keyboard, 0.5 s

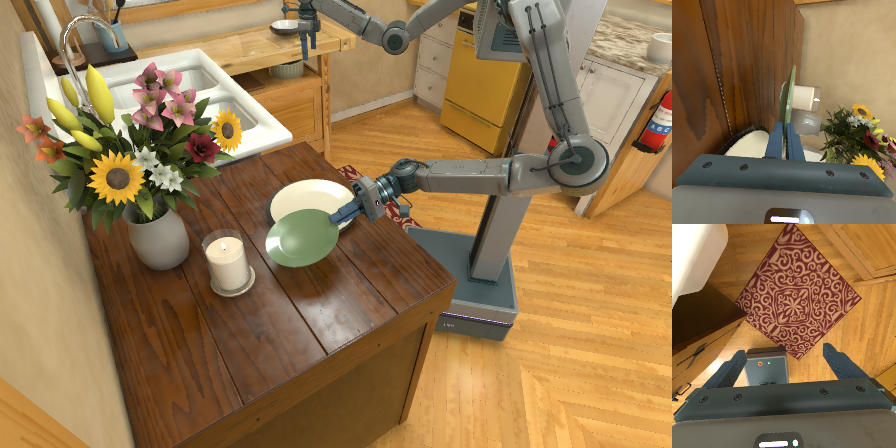R -107 562 1589, 0 100 0, 22 0 98, 110. L -6 646 702, -85 32 -41, -30 -95 -12, 5. Camera 1646, 0 68 73, 100 1 0

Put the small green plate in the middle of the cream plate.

L> d18 f6 w103 i1 e17 l1 x5
